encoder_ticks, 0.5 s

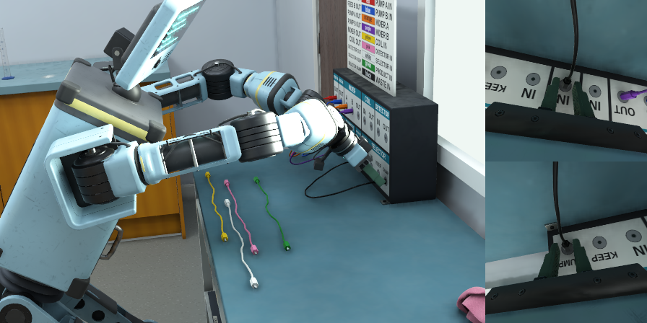R joints 133 8 -109 66 -109 59 -113, 739 -42 919, 64 0 -77, -1 100 -1, 24. L joints 134 21 -109 75 -112 57 -115, 741 132 921, 65 0 -76, 0 100 0, 24. Torso joints 341. Base. Camera 213 -1647 1540, 11 94 -32, 99 -13 -6
3561,2141,804,2796,804,2716,763,24,3569,2292,806,2905,771,2692,740,24,341,0,0,2048

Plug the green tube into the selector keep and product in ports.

3592,2161,803,2863,793,2755,827,24,3599,2305,809,2957,769,2739,790,24,341,0,0,2048
